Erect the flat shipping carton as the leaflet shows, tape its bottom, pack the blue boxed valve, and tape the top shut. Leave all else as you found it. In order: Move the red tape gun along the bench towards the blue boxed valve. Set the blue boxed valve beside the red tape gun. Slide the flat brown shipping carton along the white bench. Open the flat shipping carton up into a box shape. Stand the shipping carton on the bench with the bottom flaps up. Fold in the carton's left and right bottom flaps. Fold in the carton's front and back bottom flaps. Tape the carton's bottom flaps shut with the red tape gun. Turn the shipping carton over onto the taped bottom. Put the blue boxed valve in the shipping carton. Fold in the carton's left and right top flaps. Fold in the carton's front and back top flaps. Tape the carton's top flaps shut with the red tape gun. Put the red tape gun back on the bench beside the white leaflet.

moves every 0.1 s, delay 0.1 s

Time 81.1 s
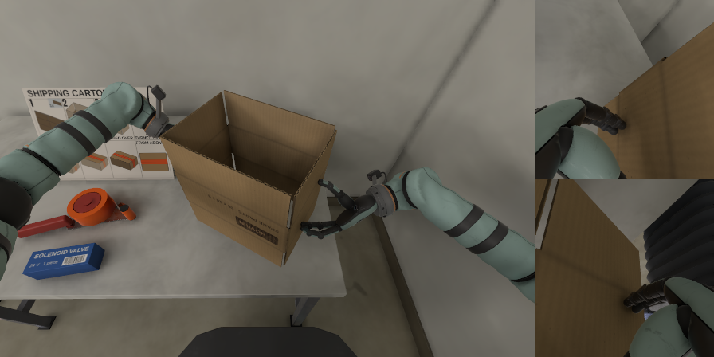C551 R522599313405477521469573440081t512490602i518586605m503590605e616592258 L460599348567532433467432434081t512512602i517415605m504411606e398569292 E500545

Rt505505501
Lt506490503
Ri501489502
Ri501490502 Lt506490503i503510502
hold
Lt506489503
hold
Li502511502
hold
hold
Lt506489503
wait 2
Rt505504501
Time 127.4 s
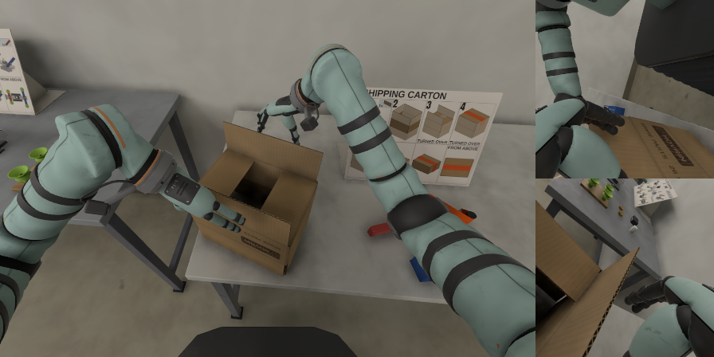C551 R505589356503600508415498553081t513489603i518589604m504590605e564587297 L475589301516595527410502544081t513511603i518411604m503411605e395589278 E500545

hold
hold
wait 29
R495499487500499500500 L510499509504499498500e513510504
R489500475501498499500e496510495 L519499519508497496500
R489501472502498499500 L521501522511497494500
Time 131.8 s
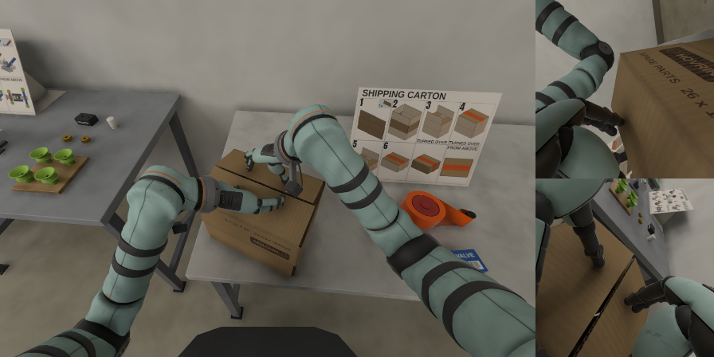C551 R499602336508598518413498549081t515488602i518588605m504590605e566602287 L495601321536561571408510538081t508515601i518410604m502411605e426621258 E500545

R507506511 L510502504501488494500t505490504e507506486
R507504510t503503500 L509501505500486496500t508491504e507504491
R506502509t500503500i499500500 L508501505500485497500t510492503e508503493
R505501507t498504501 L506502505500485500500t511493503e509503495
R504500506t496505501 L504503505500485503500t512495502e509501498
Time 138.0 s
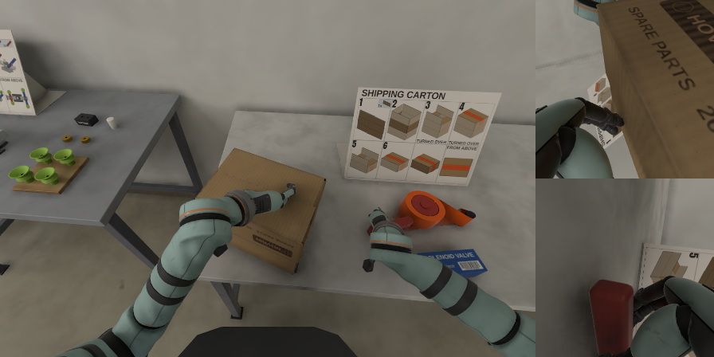C551 R584647326569571517476500597036t513514605i518562606m504562605e609607242 L499605326499557582400505495081t511509602i518411604m504411605e435624252 E500545

Rt500505500i500494500m500495500 Lt506497501
Rt500505500i500494500m500495500 Lt503497501
Rt500505500i500496500m500495500 Lt506497501i502502501
Rt500505500i500500499m500495500
Rt500505500m500495500 Lt505497501
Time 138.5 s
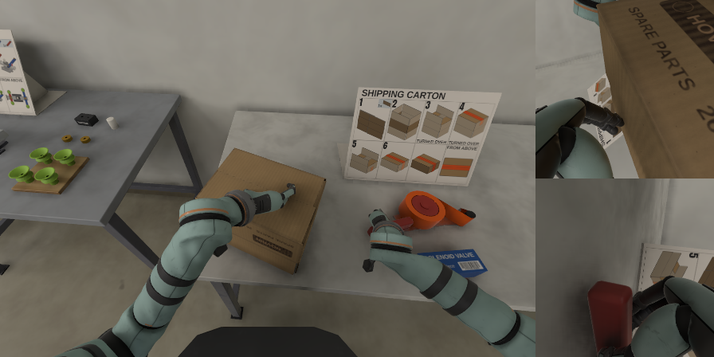C551 R584647326569571517476500597022t513520605i518554606m504555605e609607242 L499605326499557582400505495081t511509602i518411604m504411605e435624252 E500545

Rt500503499i500496499m500499499 Lt506497501
Rt501515495i499488497m500495497
Rt502526490i499481494m500491496 Lt504497501
Rt503531486i499479491m500489495 Lt506497501
Lt503497501
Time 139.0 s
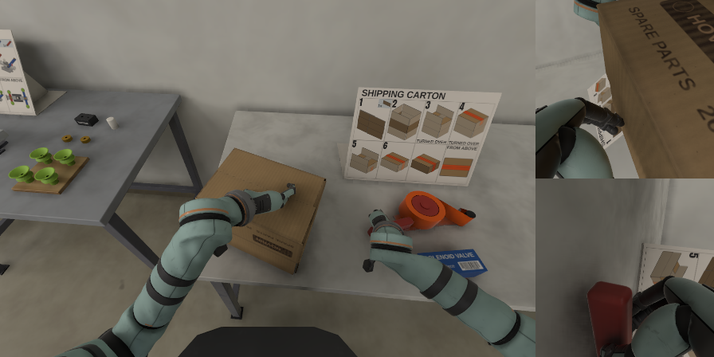C551 R584647326569571517476500597016t513524604i517552605m504553605e609607242 L499605326499557582400505495081t511510602i518411604m504411605e435624252 E500545

Rt504531486i499479491 Lt506497501
Lt505497501
Lt506497501
hold
R502488500
R507473501 Lt505497501
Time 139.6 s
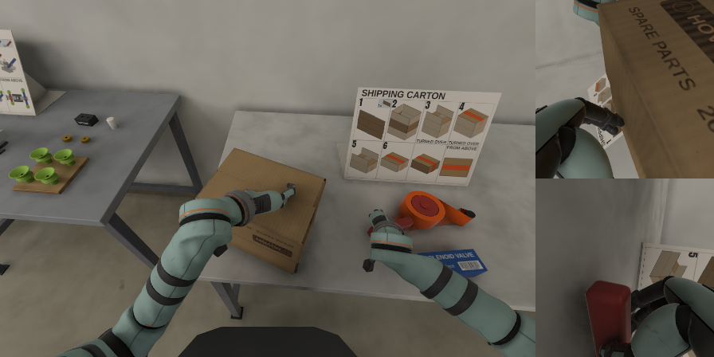C551 R584647327569571517476500597016t514523604i521551605m504552605e609607242 L499605326499557582400505495081t511510602i518411604m504411605e435624252 E500545

R510464502
R511461503 Lt506497501
R511461503m500486494e512485505
R512461503e513483506 Lt503497501
R514460503t508530487m500484492 Lt506497501
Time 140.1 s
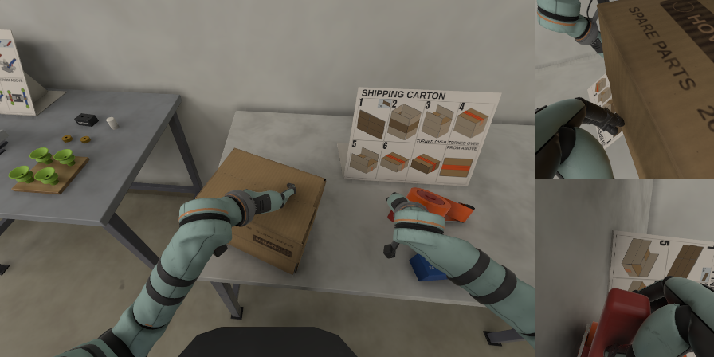C551 R590627328568571517475500597016t509524604i522550605m504556607e615601243 L499605326499557582400505495081t511510602i518411604m504411605e435624252 E500545

R515460503
R517460504500500501500t510530487 Lt505497501
R520461505499500503500
R524464506499501506500 Lt504497501
R528466507498501509500t509531486i494481491 Lt506497501
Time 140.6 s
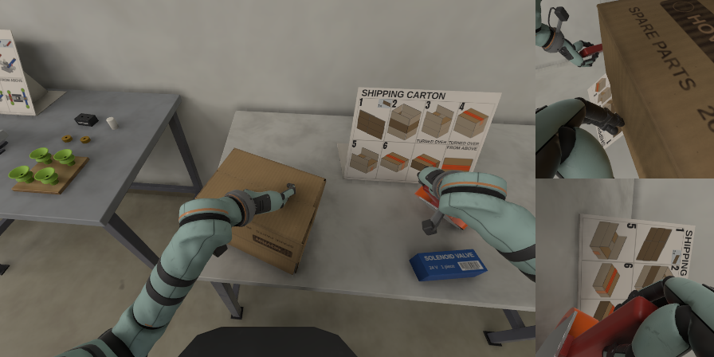C551 R601607330565574516475501597017t511523604i522549605m503555606e622590245 L499605326499557582400505495081t511510602i518411604m504411605e434624252 E500545

R531470507497500511500
R533474508497500513500
R534477508497501515500m501488494 Lt504497501
R532479508497501516500 Lt506497501
R529478507497500515500 Lt502496500i501501500
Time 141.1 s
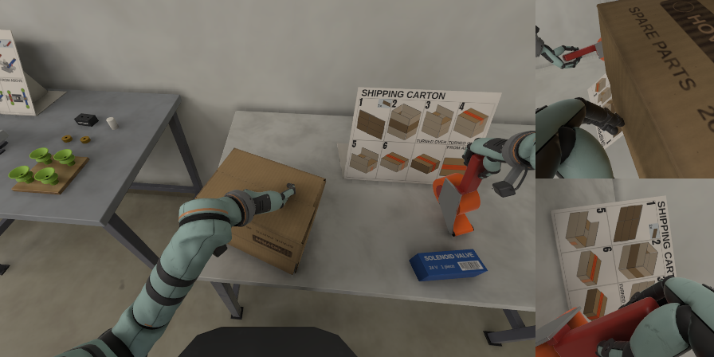C551 R618594335543590510476501597016t518523604i519551605m503551604e629576243 L499605326499557582400505495081t511510602i518411604m504411605e434624252 E500545

R526474506497500514500t500531486i498478489m501492496 Lt506497501
R521467504497501514500
R516459503498501513500 Lt506497501i502500500
R510467502499500509500t498530487i501478490m500493497 Li502499500
R503484500 Lt504496501
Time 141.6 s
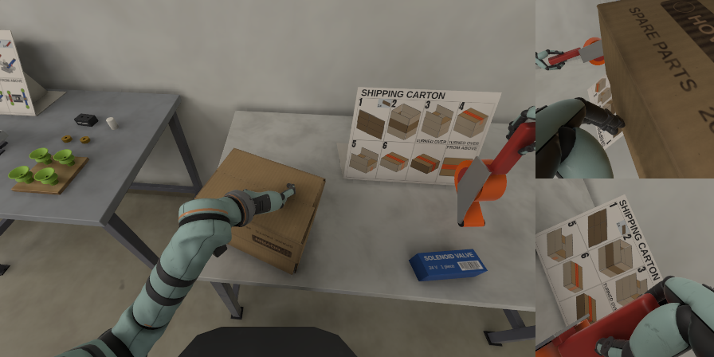C551 R629580338518598505476500597015t519524604i515552605m504550604e630565247 L499605326499557582400505496081t511510602i518413605m504411605e434624252 E500545

Rt496530487m500494498 Li502499500
Li502499500
Lt506497501
Rt498530487m500491496 Lt503497501
R493493498500498500500
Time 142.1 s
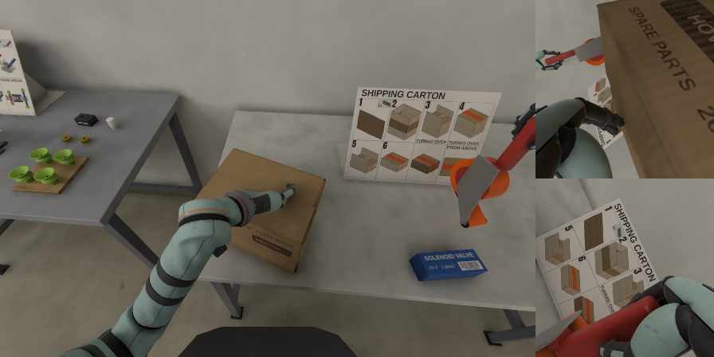C551 R631576338515599504476499597016t515524604i518552606m504552605e631563248 L499605326499557582400505495081t511509602i518411604m504411605e434624252 E500545

R478481493501493502500 Lt506498501
R465470488503488503500e501494499
R460466486503486503500e501493499
R459466487503486504500
R459466487503486504500
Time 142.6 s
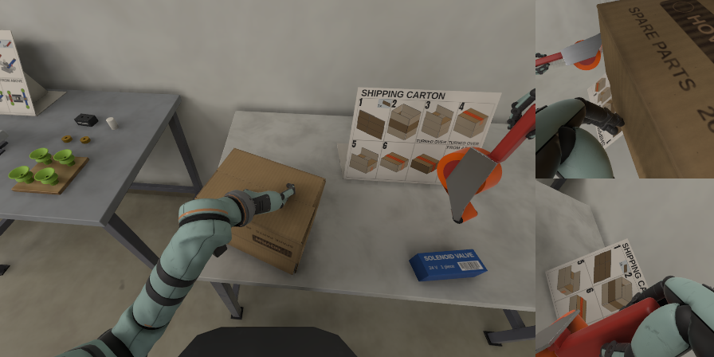C551 R616565334510599510459495591016t513524604i518552606m503552605e631559247 L499605326499557582400505495081t511509602i518411604m504411605e434624252 E500545

R460466487503486504500 Lt506498500
R460466487503486504500 Lt505498500
R459466486503485504500
R459466486503485504500
R460465487503486504500e497489512
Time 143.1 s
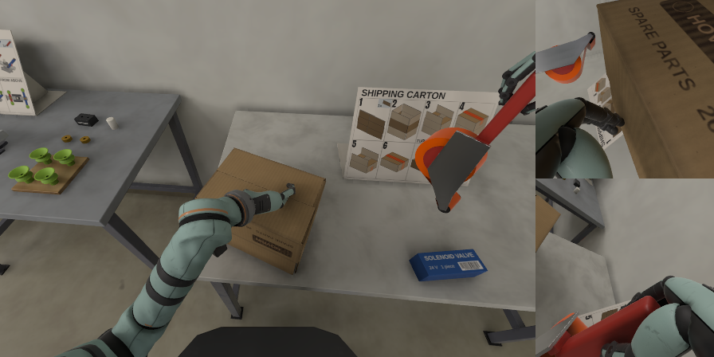C551 R593547327501598517437487576016t513524604i518552606m503553605e631551248 L499605326499557582400505495081t511509602i518411604m504411605e434624252 E500545

R460466487504486505500e495487516
R460466487504486504500e495487516
R460466487503486504500
R459467488503486504500
R458471492503487504500
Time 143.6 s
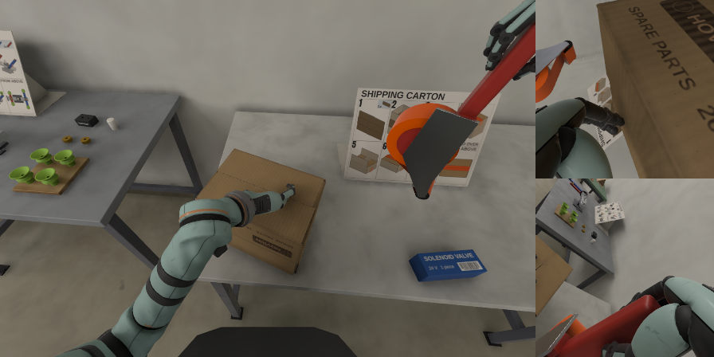C551 R572530321489597522420479556016t512524604i518552606m503553605e629543257 L499605326499557582400505495081t511509602i518411604m504411605e434624252 E500545

R457476497503489504500
R456482503502492503500
R455488508502495503500e478500538
R453494514501497502500e474501539
R452499519
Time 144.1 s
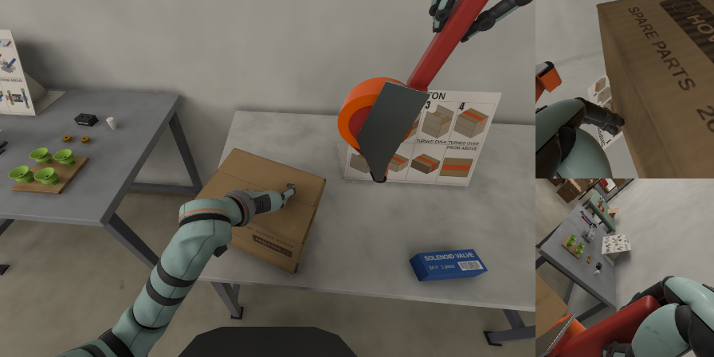C551 R551521321482596523414474543016t512524604i518552606m503553605e620537274 L499605326499557582400505495081t511509602i518411604m504411605e435624252 E500545

R451500521
R451501521i499477489
R452501521
R452502520502500501500
R451502520 Li501501501
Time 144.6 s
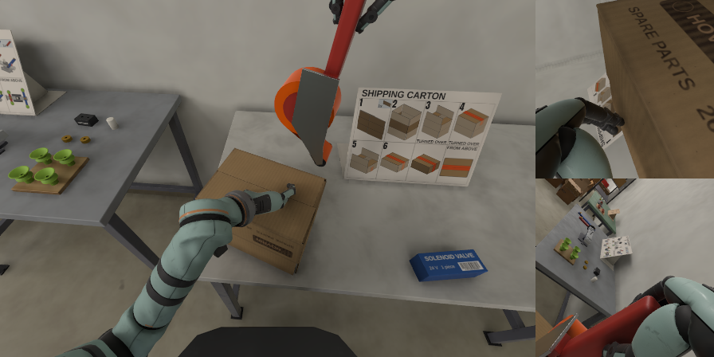C551 R522523334482596522413474542016t512524604i516552605m503553605e602535292 L499605326499557582400505495081t511509602i518410604m504411605e435624252 E500545

R451502519
R451503517e458504520
R450504515e458505517
R449504512
R449505510
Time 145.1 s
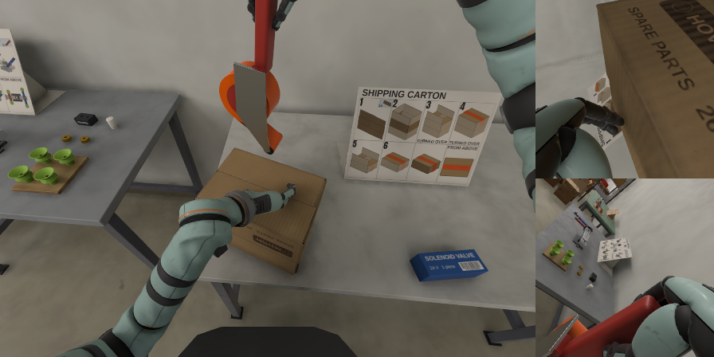C551 R495526344482596522413474542016t511524604i515552605m503553605e580534304 L499605326499557582400505495081t511509602i517410604m504411605e435624252 E500545

R449506508 Li502502501
R450509505 Lt506498501
R452512502 Lt505498501i502503501
R453516499 Lt506498501
R455521495 Lt505498500
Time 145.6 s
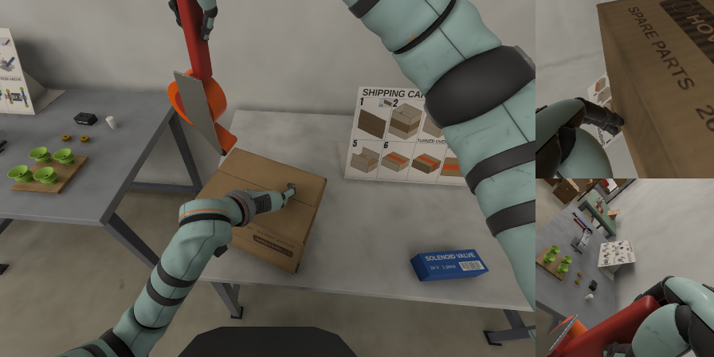C551 R468532348482596522413474542016t511524604i515552605m503553605e557533307 L499605326499557582400505495081t511508602i518410604m504411605e435624252 E500545

R463521493
R480511495
hold
R501498498 Li502504501
hold
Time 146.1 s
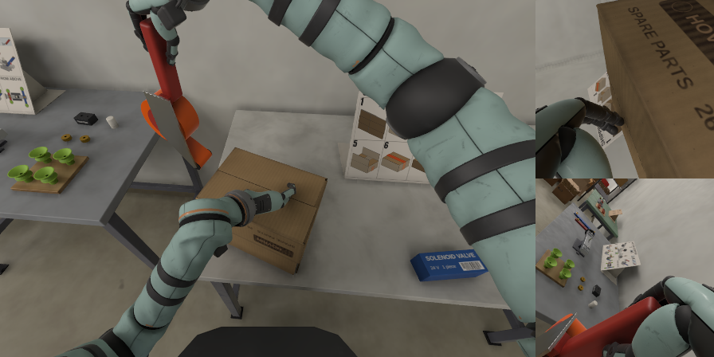C551 R456539346482596523413473542016t511524604i515552605m503553605e546536307 L499605326499557582400505495081t511508602i518410604m504411605e436624252 E500545

hold
R501497499500500501500
hold
Li501505502
Li501507502
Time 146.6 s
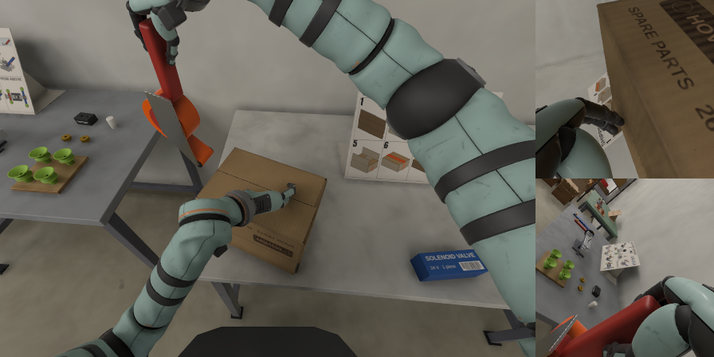C551 R456539346481596523413473542016t511524604i515552605m503553605e546537307 L499605326499557582400505495081t511507602i518411604m504411605e435624252 E500545

Li501508502
Li501509502
Li502508502
Li502509502
Rt504529488 Li502509502
Li502509502
Lt502499500i502509502
Li502509502
Lt504499501
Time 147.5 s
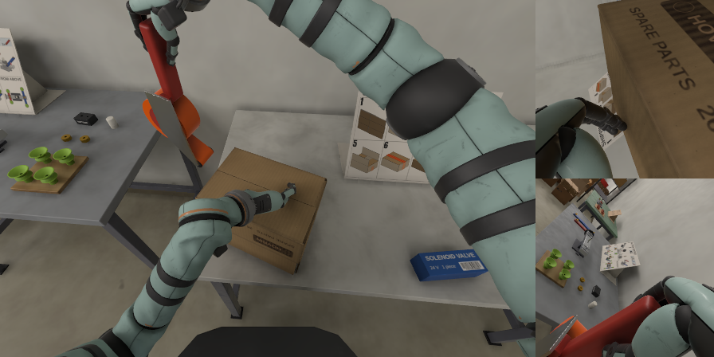C551 R456539346481596523413473542016t512523604i515552605m503553605e546537307 L499604326499557582400505496081t511507602i517417606m504411605e435624252 E500545

hold
R500498499 Lt505499501i502507501
Lt502498500i502506501
hold
Lt505498500
Lt506498501i503505501
